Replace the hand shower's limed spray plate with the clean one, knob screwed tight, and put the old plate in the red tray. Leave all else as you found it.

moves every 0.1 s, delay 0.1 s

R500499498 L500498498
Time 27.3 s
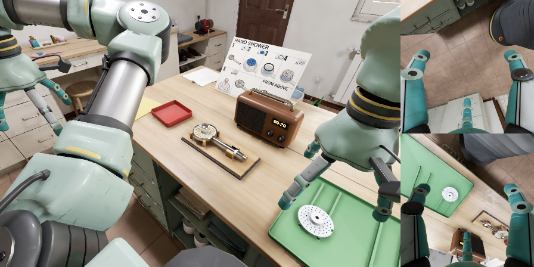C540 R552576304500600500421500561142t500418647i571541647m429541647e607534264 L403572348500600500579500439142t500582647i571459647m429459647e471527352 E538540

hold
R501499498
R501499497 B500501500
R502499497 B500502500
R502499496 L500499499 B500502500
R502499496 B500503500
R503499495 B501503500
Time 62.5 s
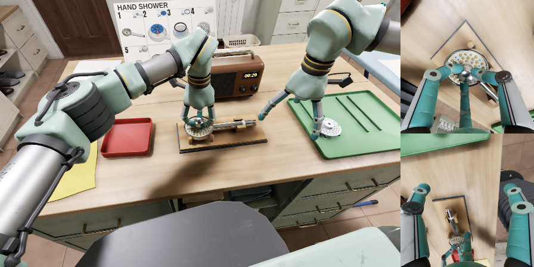C551 R565600346501600500450501413142t500418647i571541647m429541647e622540305 L500616357500600500498500600022t500517644i521495646m487485645e448561310 E485550

L498498497500451500500
L498498497500463500500
hold
hold
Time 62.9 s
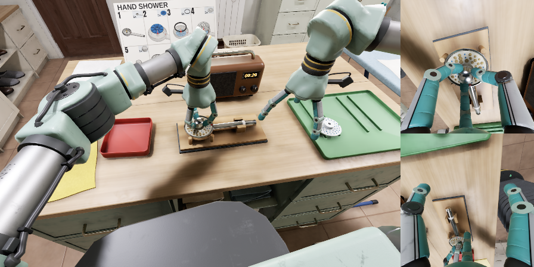C551 R565600346501600500450500413142t500418647i571541647m429541647e622540304 L500616357500600500453500588022t500517644i521495646m487485645e447562309 E485550

hold
hold
hold
L499499497500484500500e503498500
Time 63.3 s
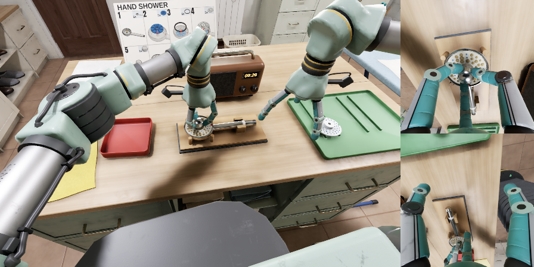C551 R565600346501600500450501413142t500418647i571541647m429541647e622540304 L500616357500600500448500585022t500517644i521495646m487485645e447562309 E485550

L499499497500467500500
L499499497500453500500e503498500
L499499496500447500500
L499499496500445500500
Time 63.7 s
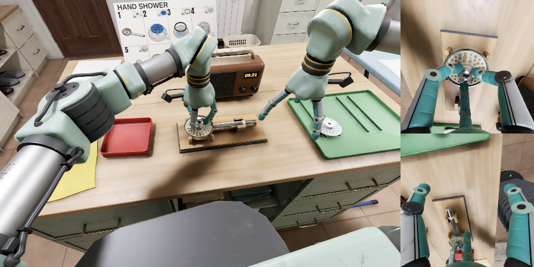C551 R565599346501600500450501413142t500418647i571541647m429541647e622540304 L500616357500600500424500565022t500517644i521495646m488485645e447562309 E485550

L500499496500444500500e503500500
L500499496500443500500
L500499497500443500500t500469478m533525470e503497500
L500499497500443500500
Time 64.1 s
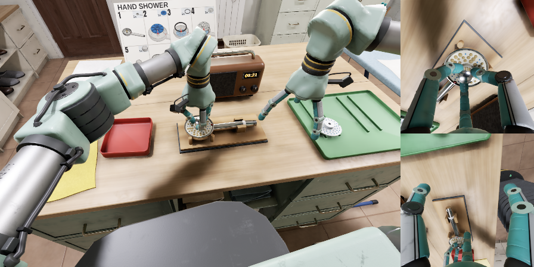C551 R565599346501600500450501413142t500418647i571541647m429541647e622540304 L500616357500600500401500513022t500516644i521495646m488485645e447562309 E485550

L500499497500444500500e503498500
L500499496500444500500m530527472
L501499496500444500500i456514468m527529473
L502499496500443500500i455511468m524531474
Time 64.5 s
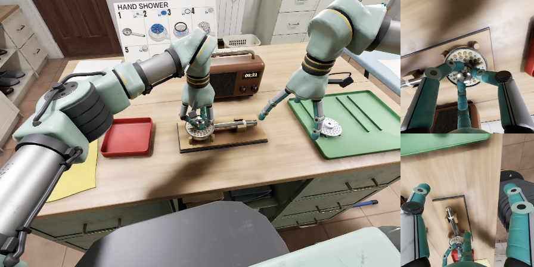C551 R565599346501600500450501413142t500418647i571541647m429541647e622540304 L499616357500600500410500456024t500516644i524499645m494481643e447561310 E485550

L503499496500446500500
L502498497500459500500i456506470m520537474
Li456503471m518540474
Lt501471480i456500472m515542475
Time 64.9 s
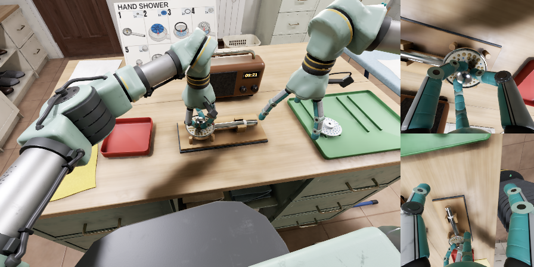C551 R565599346501600500450501413142t500418647i571541647m429541647e622540304 L500616356500600500444500417023t500514643i521505643m500477641e448564309 E485550

Lt501471480m513544475
Lt501472480i457498473m512546474
Lt501472479i456497473m512547473
Lt501478486i463499480m515540477
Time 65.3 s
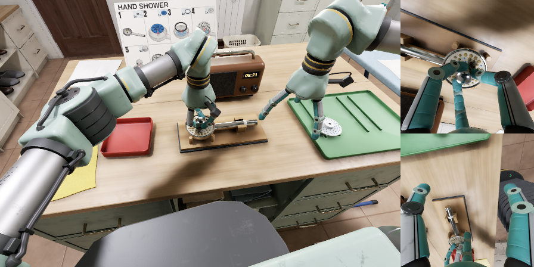C551 R566599346501600500450501413142t500418647i571541647m429541647e622540305 L500616356500600499449499414023t500514643i520505643m500476641e448564309 E485550

Lt500492496i487502495m509515493
Lt500501500i501500500m499500500
Lt500501500i501499500m498498500
Lt500502500i501497500m497497500
Lt500502500i502497500m497497500
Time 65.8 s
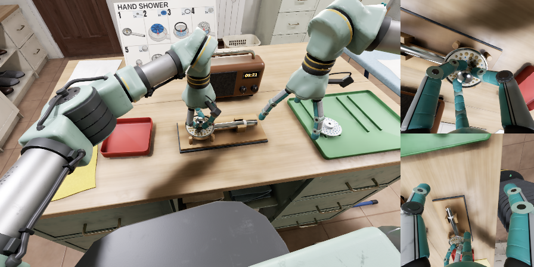C551 R566599346501600500450501413142t500418647i571541647m429541647e622540304 L500616356500600499449499414028t500518644i524505644m499476641e448564309 E485550

Lt500512501i509490501m483500503
Lt500516502i506485502m481503504
Lt500512502m482507504
Lt500503501i499490501m488506502
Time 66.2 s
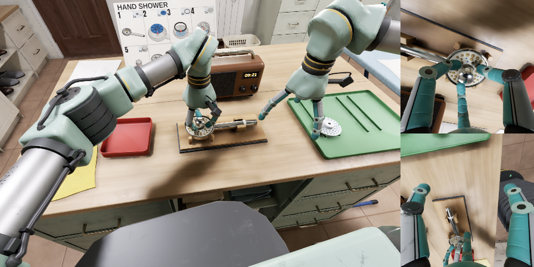C551 R565599346501600500450501413142t500418647i571541647m429541647e622540305 L500616356500600500449500414041t500529645i529496645m486476644e448564309 E485550

Lt500499501i498494501m493505502
Lm496503501
Li499498500
Li500499500m499501500
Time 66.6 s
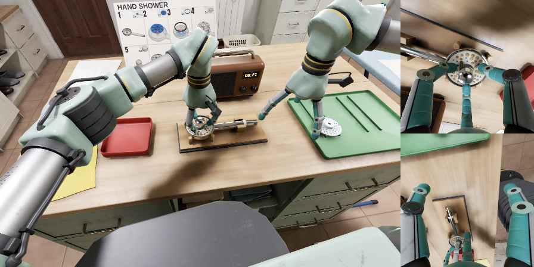C551 R565599346501600500450501413142t500418647i571541647m429541647e622540305 L500616356500600500449500414047t500532647i527485647m473484647e448564309 E485550

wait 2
L500499499500508500500
L500499500500518500500
L500498500500536500500
L499498500500553500500
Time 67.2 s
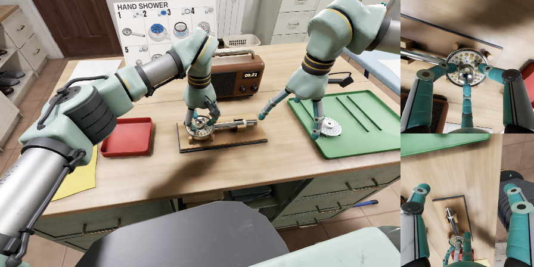C551 R565599346501600500450501413142t500418647i571541647m429541647e622540305 L500616357500600500441500419047t500532647i527485646m473484647e448564309 E485550

L499498499500566499500
L499499498500573499500
L499499498500575499500
L499499498500576500500
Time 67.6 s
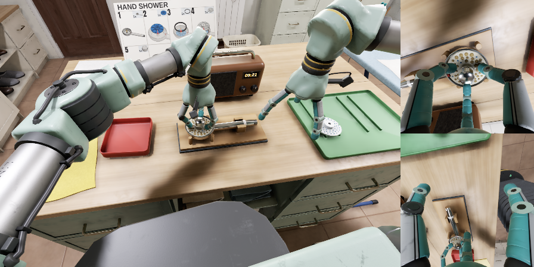C551 R565599346501600500450501413142t500418647i571541647m429541647e622540305 L500616357500600500404500472047t500532647i527485646m473484647e447560310 E485550

L499498499500576500500
L499498499500576500500
L499498498500576500500
L499498498500577500500
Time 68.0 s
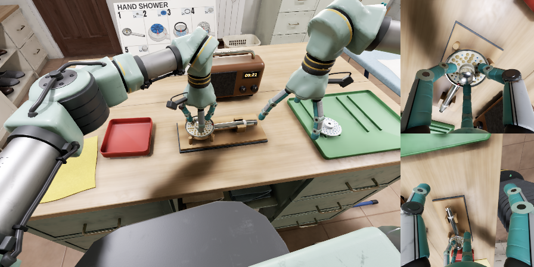C551 R565599346501600500450501413142t500418647i571541647m429541647e622540305 L500616357500600500412500548047t500532647i527485646m473484647e447556310 E485550

L499498498500577499500
L499498498500577499500e502494500
L500498498500576499500
L499499498500576500500
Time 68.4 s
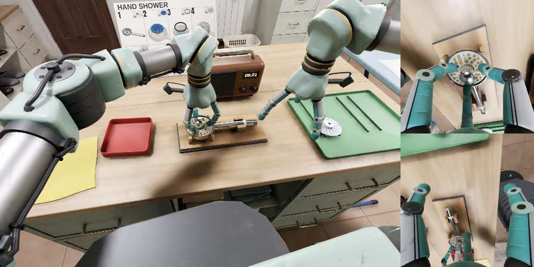C551 R565599346501600500450501413142t500418647i571541647m429541647e622540305 L500616357500600500473500596047t500532647i527485646m473484647e447552310 E485550

L499499499501576500500
L499499499500577500500
L499499498500577500500
L499499498500577500500
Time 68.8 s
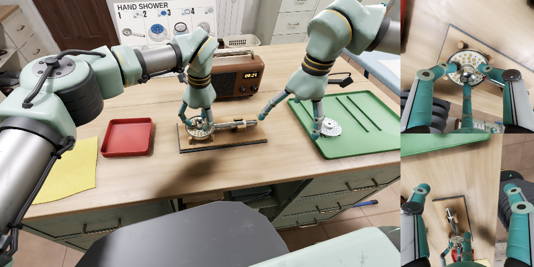C551 R565600346501600500450501413142t500418647i571541647m429541647e622540305 L500616357500600500550500587047t500532647i527485646m473484647e447550310 E485550

L499498498500576499500
L499498498500576499500
L499498498500576500500
L499499498500577500500
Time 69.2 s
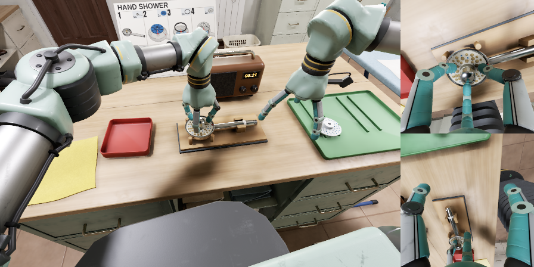C551 R565600346501600500450501413142t500418647i571541647m429541647e622540305 L500616357500600500597500526047t500532647i527485646m473484647e448548310 E485550

L500498498500577500500e504499499
L500499498500577500500
L500498499500576499500
L499499499500576500500
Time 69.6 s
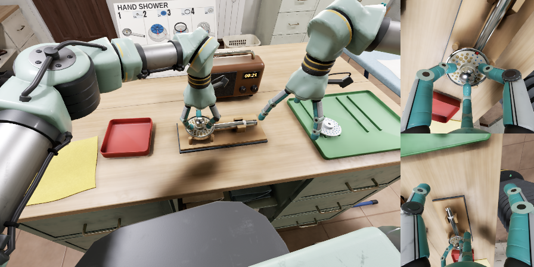C551 R565600346501600500450501413142t500418647i571541647m429541647e622540305 L500616357500600500586500449047t500532647i527485646m473484647e448546310 E485550

L499498499500576500500
L499498498500573500500
L499498499500555500500
hold
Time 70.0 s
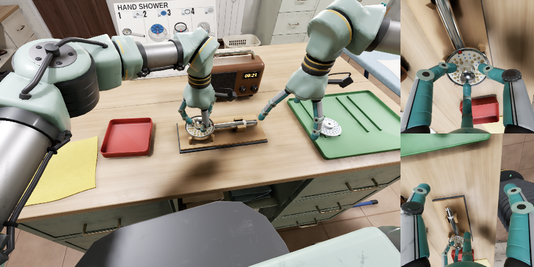C551 R565600346501600500450501413142t500418647i571541647m429541647e622540305 L500616357500600500526500403047t500532647i527485646m473484647e449545310 E485550

L499499498500515500500
L499499498
hold
hold
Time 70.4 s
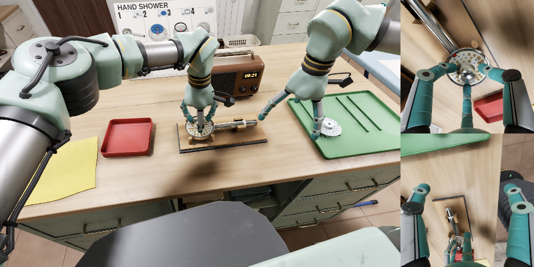C551 R565600346501600500450501413142t500418647i571541647m429541647e622540305 L500616357500600500506500400047t500532647i527485646m473484647e449544309 E485550

hold
L498498498500506500500t500496500i496502500m504503500
L498498498500510500500t500495500
L498498498500511500500t500495500i496502500m504503500
Lt500495500i496502500m505503500
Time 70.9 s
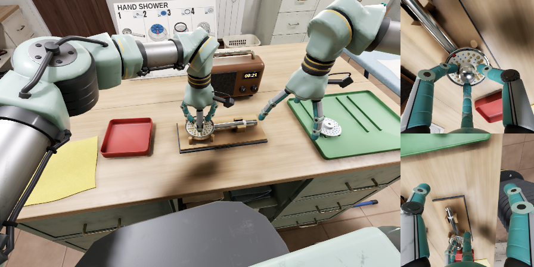C551 R565600346501600500450501413142t500418647i571541647m429541647e622540305 L500616357500600500502500400041t500529647i525486647m475486647e449544309 E485550

Lt500495500i496502500m505503500
Lt500495500i496502500m505503500
Lt500495500i496502500m505503500
Lt500495500i496502500m505503500
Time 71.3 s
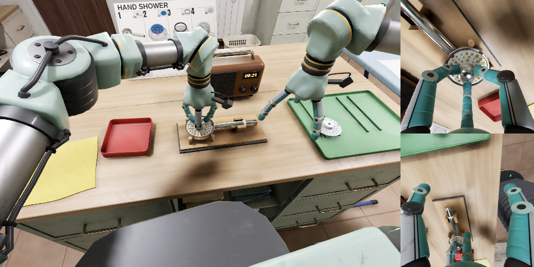C551 R565600346501600500450501413142t500418647i571541647m429541647e622540305 L500616357500600500495500400030t500523647i521488647m481489647e449544309 E485550

L499499498500497500500t500500499i500500499m505503500
L499499498500481500500t500495498i494504497m506503497
L499499498500462500500t500490495i487507494m512507493
L500499498500445500500
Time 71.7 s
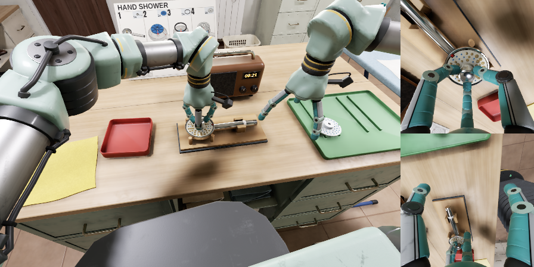C551 R565600346501600500450501413142t500418647i571541647m429541647e622540305 L500616357500600500499500400027t500522647i521489647m484490648e449544310 E485550

L500499498501437500500
L500498498501434500500m510506495
L500498499501433500500t500490496i488507494m511507494e500509500
L499498499500433500500t500489495i486508493m513508493
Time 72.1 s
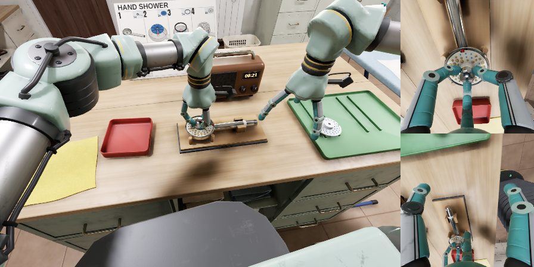C551 R565600346501600500450501413142t500418647i571541647m429541647e622540305 L500616357500600500555500416025t500520646i519489646m484491646e449544310 E485550

L499498500500433500500t500487495i485509493m514508492
L499498500500432500500t500487494i484509492m515509491
L499498500501432500500
L499498500501432500500i484510492
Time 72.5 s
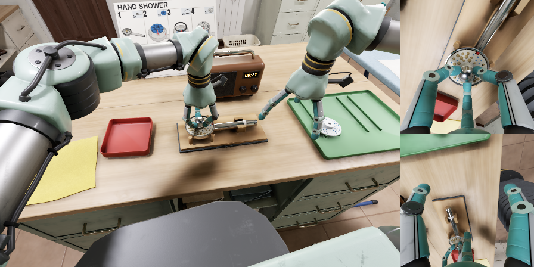C551 R565599346501600500450501413142t500418647i571541647m429541647e622540305 L500616357500600499596500471024t500520646i519489646m484491646e448546310 E485550

L499499500501433500500
L499499500501433500500
L499499500501433500500
L498499500500432500500
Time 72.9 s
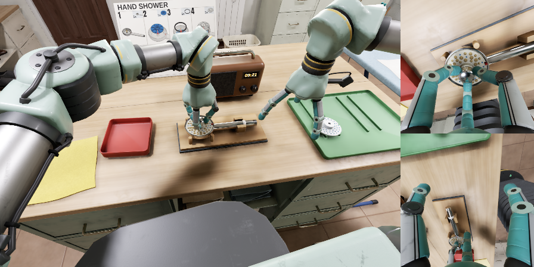C551 R565599347501600500450501413142t500418647i571541647m429541647e622540305 L500616357500600500592500539024t500520646i519489646m484492646e448548310 E485550

L498499499500435500500e502511501
L498499499500451500500
hold
hold
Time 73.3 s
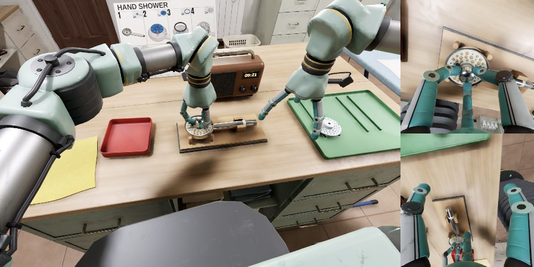C551 R565599347500600500450501413142t500418647i571541647m429541647e622540305 L500616357500600500549500587024t500520646i519489646m484492646e447550310 E485550

Li485511492m515508492
hold
hold
L497498499500482500500
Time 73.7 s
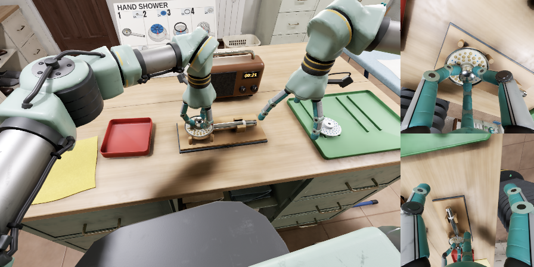C551 R565600346501600500450501413142t500418647i571541647m429541647e622540305 L501616357500600500539500592024t500520646i519489646m484491646e447551310 E485550

L497498499500463500500
L497498499500447500500
L497498499500440500500
L497498499500438501500
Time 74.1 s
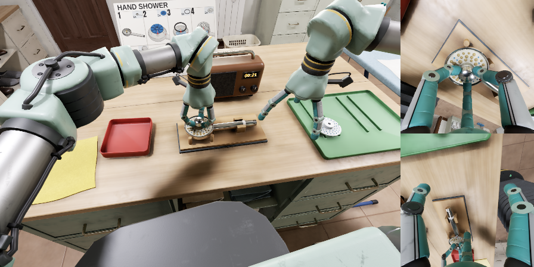C551 R565600346501600500450501413142t500418647i571541647m429541647e621540305 L500616357500600500513500599024t500520646i519489646m484491646e447551310 E485550

L497498499500437501500
L498498499500436500500
L498498499500436500500
L498498499500436500500
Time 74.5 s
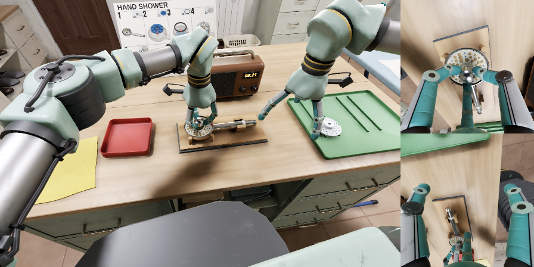C551 R565600346501600500450501413142t500418647i571541647m429541647e622540305 L500616357500600500450500587024t500520646i519489646m485491646e447553310 E485550

L498498498500436500500t500489496i487509494m512507494e504513500
L498498498500436500500t500490496i489508494m511506494
L498498498500436500500t500491496m510506495
L498498497500436500500i489508494
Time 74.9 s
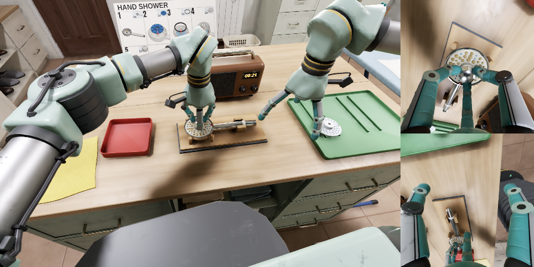C551 R565600346501600500450501413142t500418647i571541647m429541647e622540304 L500616357500600500407500538024t500520646i520489646m485491646e447556310 E485550

L499498497500436500500t500490496i487508494
L499497497500437500500t500491496i488508494
L499497497500437500500t500490496i486509494m511508494
L500498497500437500500t500491496i488508494m509507495
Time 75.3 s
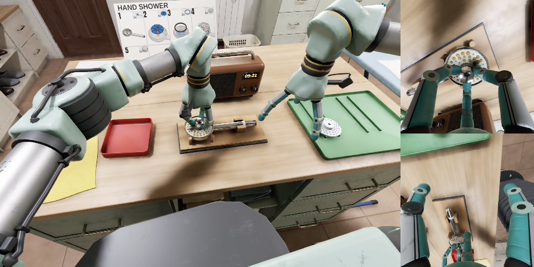C551 R565600346501600500450501413142t500418647i571541647m429541647e622540304 L500616357500600500404500473024t500520646i520489646m485491646e447560310 E485550

L499498498500439500500
L500498498500454500500
hold
hold
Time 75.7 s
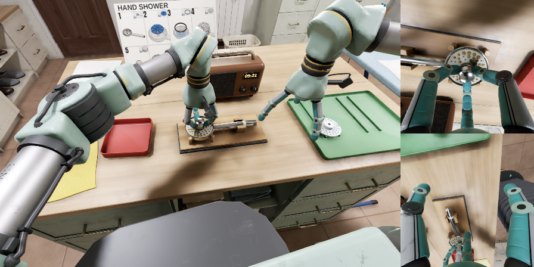C551 R565600346501600500450501413142t500418647i571541647m429541647e622540304 L500616357500600500437500422024t500520646i520490646m485491646e447562309 E485550

hold
hold
hold
L500499498t500493497i491505496m507505496
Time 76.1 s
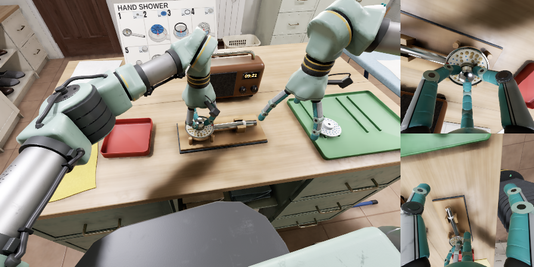C551 R565600346501600500450501413142t500418647i571541647m429541647e622540304 L500616357500600500446500416025t500521646i520490646m485491646e448563309 E485550

Lt500498499i497502499m502502499
Lt500501500i501500500m499500500
L500499498500503500500t500502500i502499500m498499500
L500499498500521500500t500503500i503498500m497498500
L500499498500542500500t500504500i504498500m497498500
L499499498500560500500t500507500i505497500m492495500
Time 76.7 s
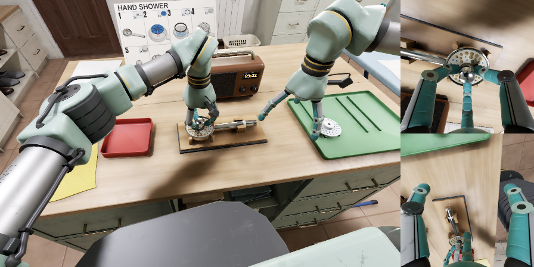C551 R565600346501600500450501413142t500418647i571541647m429541647e622540305 L500616357500600500439500421031t500524646i522488646m481490646e448563309 E485550

L499499499500569500500i503497500
L498498499500572500500e501491500
L499498499500573500500
L499499498500574499500
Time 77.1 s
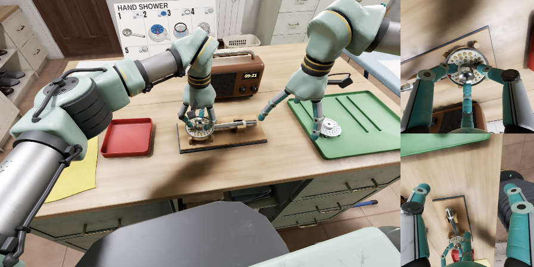C551 R565600346501600500450501413142t500418647i571541647m429541647e622540305 L500616357500600500402500478044t500530647i526485647m474485646e447559310 E485550

L499498498500574499500
L499499498500574500500
L499498498500574500500
L499498498500574500500
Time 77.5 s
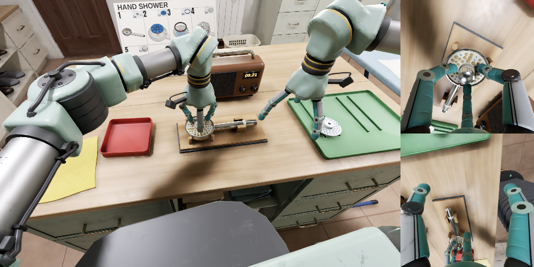C551 R565599346501600500450501413142t500418647i571541647m429541647e622540305 L500616357500600500415500552044t500530647i526485647m474485647e447556310 E485550

L499498498500574500500
L499498499500574499500
L499499498500574499500
L499499498500574500500
